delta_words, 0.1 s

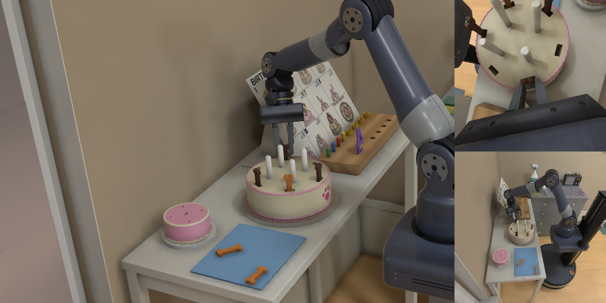R 67 799 1730, -1 92 -40, -100 0 2, 21. Base. Camera 1740, -4 41 91, 99 11 0

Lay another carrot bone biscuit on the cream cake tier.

R up 22 away 8 tipaway 0
